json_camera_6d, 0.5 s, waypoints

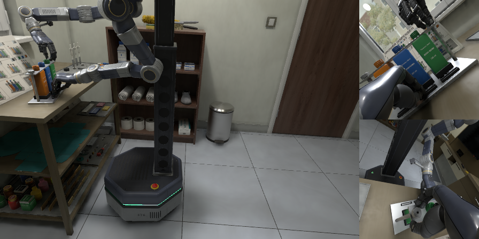R -716 -342 1210, -5 89 45, 84 28 -47, 37, tips 15 21 124, 24 72 125, 6 72 125, -10 40 66, -22 39 60. L -637 -156 1155, -62 70 35, 79 55 28, 0, tips 12 -48 122, 21 -49 125, 4 -52 127, -12 -47 121, -28 -49 110. Base. Camera 1199, 5 -89 -45
{"right": {"position": [-0.716, -0.342, 1.210], "rotation": [0.542, -0.349, 0.764, 0.839, 0.282, -0.465], "gripper": 0.037, "thumb": [0.015, 0.021, 0.124], "index": [0.024, 0.072, 0.125], "middle": [0.006, 0.072, 0.125], "ring": [-0.010, 0.040, 0.066], "little": [-0.022, 0.039, 0.060]}, "left": {"position": [-0.637, -0.156, 1.155], "rotation": [-0.005, -0.452, 0.892, 0.788, 0.548, 0.282], "gripper": 0.000, "thumb": [0.012, -0.048, 0.122], "index": [0.021, -0.049, 0.125], "middle": [0.004, -0.052, 0.127], "ring": [-0.012, -0.047, 0.121], "little": [-0.028, -0.049, 0.110]}, "base": [0.000, 0.000, 0.000]}

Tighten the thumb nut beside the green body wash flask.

{"right": {"position": [-0.717, -0.341, 1.211], "rotation": [0.692, -0.291, 0.661, 0.720, 0.342, -0.604], "gripper": 0.003, "thumb": [0.017, 0.045, 0.119], "index": [0.023, 0.057, 0.123], "middle": [0.006, 0.058, 0.122], "ring": [-0.010, 0.040, 0.063], "little": [-0.021, 0.039, 0.057]}, "left": {"position": [-0.637, -0.152, 1.156], "rotation": [-0.004, -0.452, 0.892, 0.791, 0.544, 0.279], "gripper": 0.000, "thumb": [0.016, -0.047, 0.122], "index": [0.021, -0.043, 0.124], "middle": [0.004, -0.047, 0.124], "ring": [-0.012, -0.047, 0.122], "little": [-0.028, -0.049, 0.110]}, "base": [0.000, 0.000, 0.000]}
